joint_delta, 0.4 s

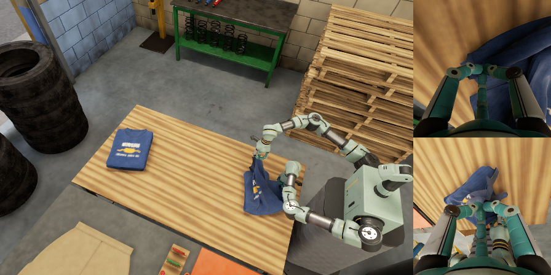R joints 100 29 -100 72 -104 95 -25, 614 -169 236, 5 15 -99, -79 -60 -13, 0, tips 0 -7 144, 7 6 144, -5 1 142. L joints 64 -10 -87 80 -154 113 154, 398 -151 33, 0 1 -100, -22 97 1, 1, tips 0 10 144, 6 -3 143, -9 -5 143. Torso joints 407. Base. Camera 681 802 1604, 18 -58 -80, -94 -34 4

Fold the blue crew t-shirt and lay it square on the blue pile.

R500500500500500500500536t500527479i468479467m531484470 L495500502486499490496528t500477483i472516474m528516475 B500500500
